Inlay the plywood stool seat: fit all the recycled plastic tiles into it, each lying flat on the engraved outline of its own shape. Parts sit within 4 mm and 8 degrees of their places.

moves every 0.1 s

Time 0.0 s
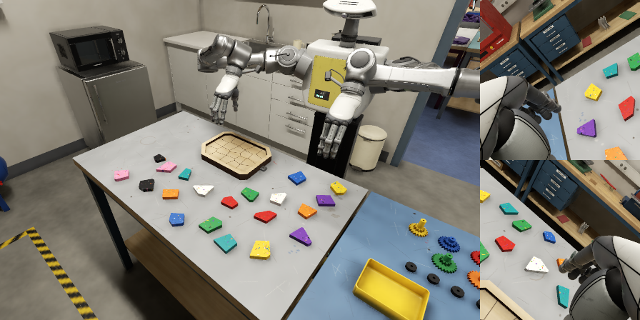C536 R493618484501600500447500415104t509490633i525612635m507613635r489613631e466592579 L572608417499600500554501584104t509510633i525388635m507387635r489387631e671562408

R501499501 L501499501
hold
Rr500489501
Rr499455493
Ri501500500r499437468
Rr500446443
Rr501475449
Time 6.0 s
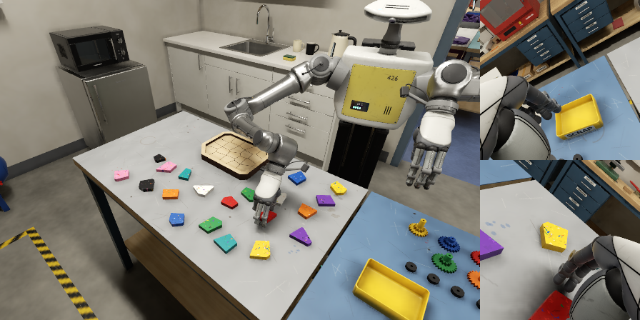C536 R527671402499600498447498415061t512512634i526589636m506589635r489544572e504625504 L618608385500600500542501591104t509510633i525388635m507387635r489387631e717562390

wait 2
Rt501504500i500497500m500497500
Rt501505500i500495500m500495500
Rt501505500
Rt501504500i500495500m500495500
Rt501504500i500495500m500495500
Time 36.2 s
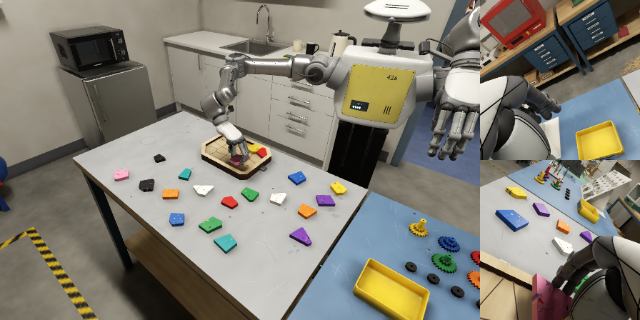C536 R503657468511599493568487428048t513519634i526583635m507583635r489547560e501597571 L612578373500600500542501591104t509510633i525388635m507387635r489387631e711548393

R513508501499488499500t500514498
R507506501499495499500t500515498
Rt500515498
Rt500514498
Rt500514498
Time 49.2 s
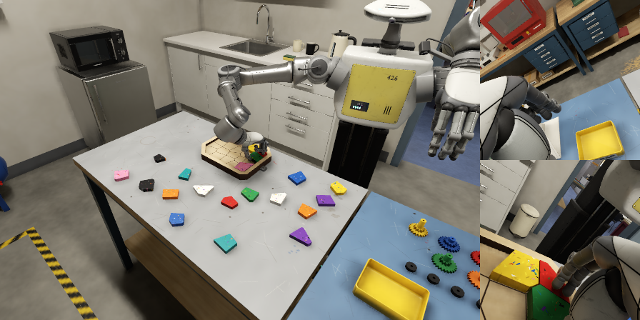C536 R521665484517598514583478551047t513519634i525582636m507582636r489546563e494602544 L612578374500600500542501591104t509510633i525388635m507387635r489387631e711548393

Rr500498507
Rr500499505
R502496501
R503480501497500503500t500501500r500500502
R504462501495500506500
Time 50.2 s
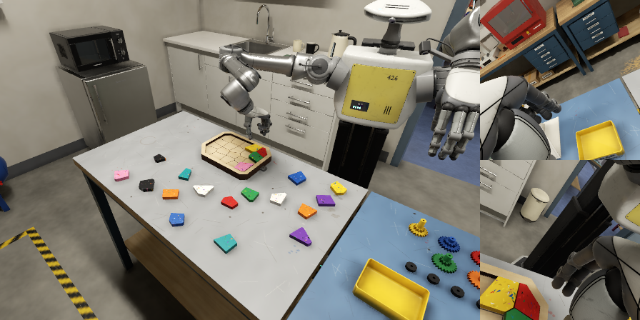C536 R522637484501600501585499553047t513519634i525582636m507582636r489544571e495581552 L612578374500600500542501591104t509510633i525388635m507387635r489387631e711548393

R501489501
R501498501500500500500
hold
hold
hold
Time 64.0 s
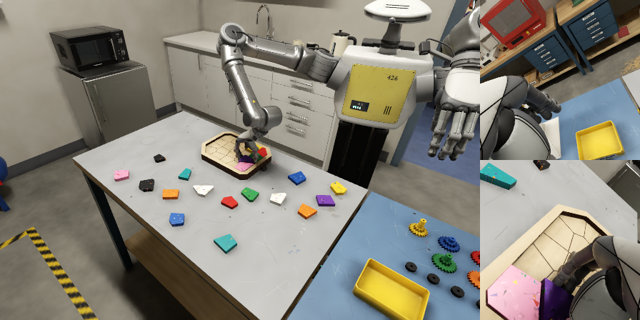C536 R512665478509599496419510558055t512513634i526584636m507585635r489546560e496558521 L612578374500600500542501591104t509510633i525388635m507387635r489387631e711547393

R508499499t501516498
R508499499t501515498
Rt501515498
Rt501516498
Rt501516498
Rt500514499i500494499m500492499
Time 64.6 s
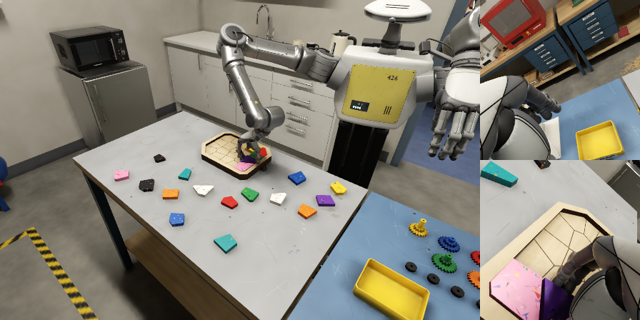C536 R514665477509599496419510558055t512513634i526584636m507585635r489546560e496559519 L612578374500600500542501591104t509510633i525388635m507387635r489387631e711547393

Rt500506500i500497500m500497500
R502499500t500499500i500501500m499500500
Rm500501500
Ri500501500
Rt500499500i500501500m500501500
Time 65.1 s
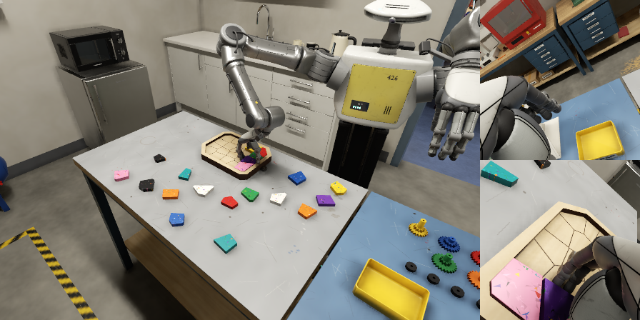C536 R514666477509599496419510558058t512511634i526586636m507586636r489546560e496559519 L612578374500600500542501591104t509510633i525388635m507387635r489387631e711547393

Rt500498500i500502500m500502500
Rt500498500i500502500m500503500
Rt500499500i500503500r500499502
Rt500501500r500499505
Rt500502500r500499506
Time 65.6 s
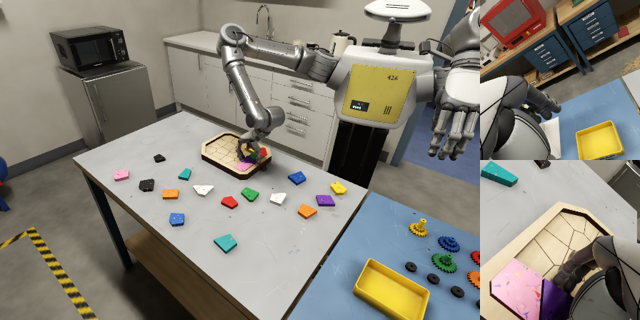C536 R514665477509599496419510558063t512510634i526589636m507589636r489545563e496559519 L612578374500600500542501591104t509510633i525388635m507387635r489387631e711547393

R501491500r500499506
R501481500r500499505
R508478491501506500500t500501500r500499505
R517481478502515500500r500499503
R527487462503525501500e510499444
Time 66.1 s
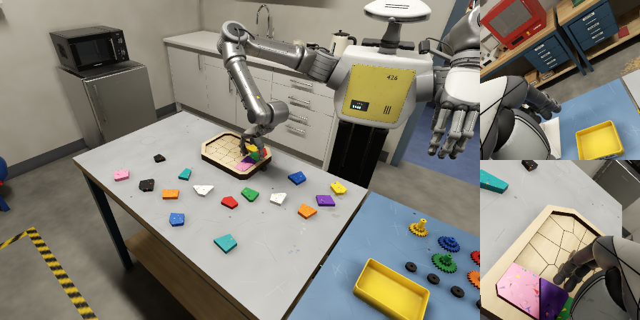C536 R518657471508600496428509569061t512512634i526589636m507589636r489544571e498556516 L612578374500600499542501591104t509510633i525388635m507387635r489387631e711547393

R535492452504532501500t500501500m500499500r500500501e515505432
R539496448504536501500t500502500i500499500e518512433
R539499449504536500500t500507500i500497500m500496500r500500499e518517442
R538500450503536500500t500502500i500498500m500499500r500499500e520519447
R538501449502536501500r500499500e522521451
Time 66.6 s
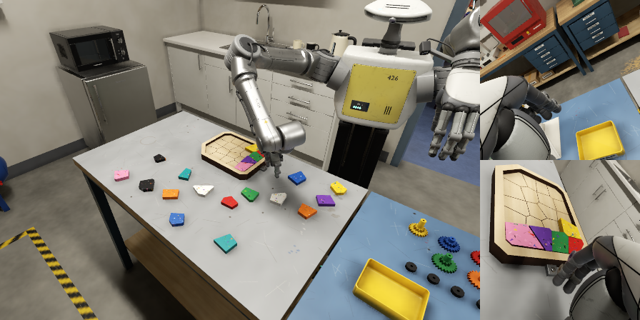C536 R536656447505600499478502598055t513516634i526587636m507587636r489543571e507562484 L613578373500600500542501591104t509510633i525388635m507387635r489387631e711547393

R538501448502537501500r500500501e522522457
R538501449502537501500e522523462
R537500450501536501500e522522466
R536500452500536502500e521520471
R531506458500532502500e519520476
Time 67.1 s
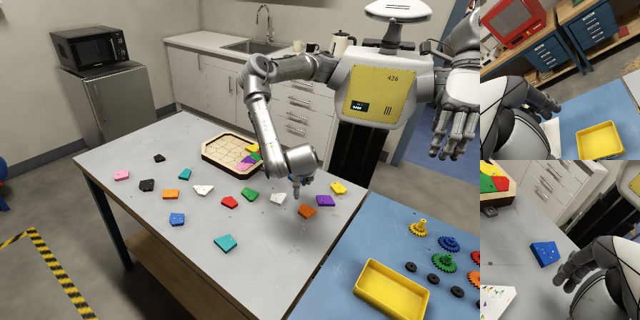C536 R557656417501600502548497587057t513515634i526587636m507588636r489543572e518572465 L613578373500600500542501591104t509510633i525388635m507387635r489387631e711547393

R525513465500525501500
R515518478499516500500
R506519491 L500499501
R501514499498502500500
hold
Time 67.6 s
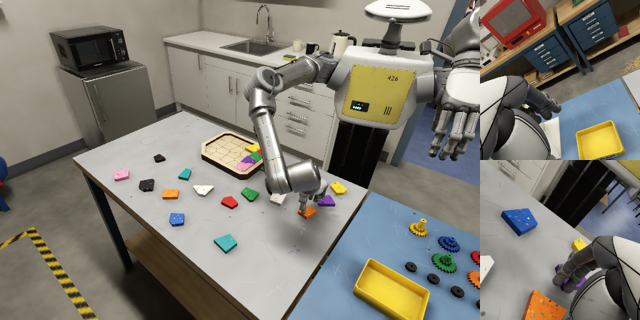C536 R562664409501600503564498576057t513515634i526587636m507588636r489543572e523580459 L613578373500600500542501591104t509510633i525388635m507387635r489387631e711547393

hold
hold
R500509501
R499517501
R499517501
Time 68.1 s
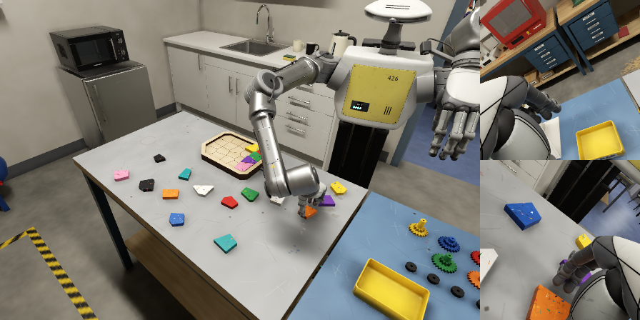C536 R562668409501600502564498577057t513515634i526587636m507588636r489543572e524582458 L613578374499600500542501591104t509510633i525388635m507387635r489387631e711547393

R500510501
R501504501
hold
hold
hold
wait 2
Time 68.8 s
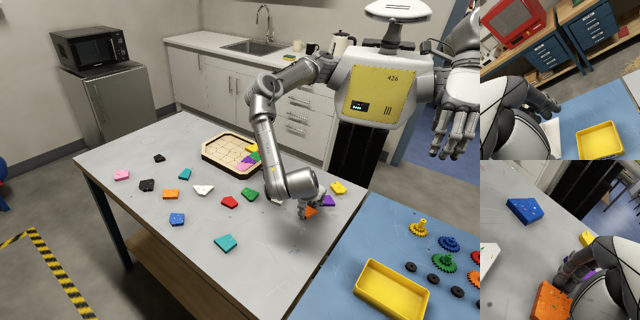C536 R562671409501600502564498577057t513515634i526587636m507588636r489543572e524584458 L613578374499600500542501591104t509510633i525388635m507387635r489387631e711547393

R500499502
hold
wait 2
Rt501503500i500496500m500496500
Rt501505500i500495500m500495500
Ri500495500m500495500
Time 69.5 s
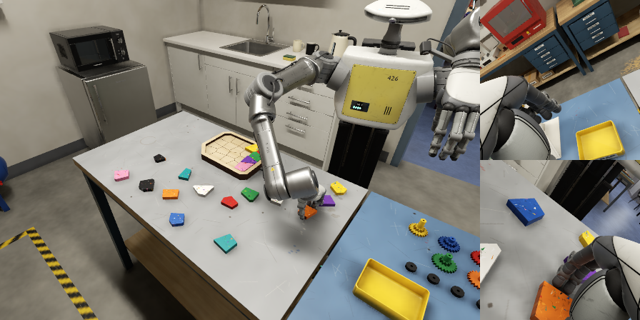C536 R562671409501600502564498577051t513517634i526584636m507585636r489543572e524584458 L613578373500600500542501591104t509510633i525388635m507387635r489387631e711547393

Rt501504500i500494500m500495500
Rt501504500i500494500m500495500
Rt500499500i500499500m500498500
Rt500505499i499498499m500498499r500500499
Rt501512498i499495498m500496498r500500497
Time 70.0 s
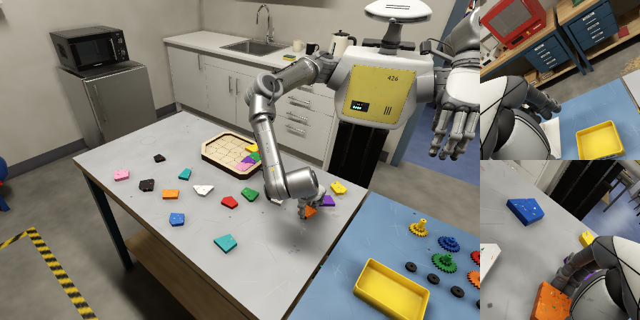C536 R562671409501600502564498577047t513518634i526580636m507581636r489543572e524584458 L613578374499600500542501591104t509510633i525388635m507387635r489387631e711547393

R500494501t501516498i499493499m500494498
R500485502t501515498r500500497
R497474505500496500500t501515498i499492499m500493499r500500497
R491466510500488500500t501514498r500500497
R483468518499477501500t501514497r500500497
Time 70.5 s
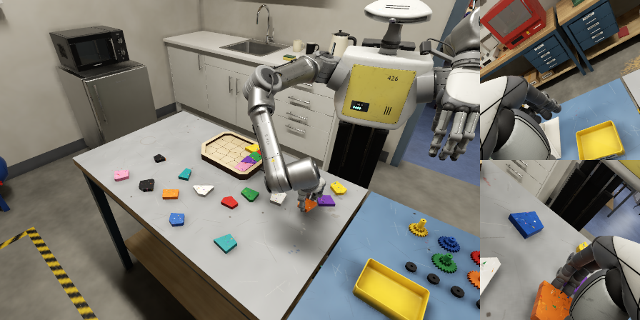C536 R560662411501600501558498581044t514520634i525580636m507581636r489543567e522578460 L613578373500600500542501591104t509510633i525388635m507387635r489387631e711547393

R475478528499465502500t501514498m499493498r500501497
R469489535499456502500t501514498r500501497e496474509
R467495537499453503500t501514498r500501497
R467498536500453504500t501515498r500501497
R467500535501454504500t501515498
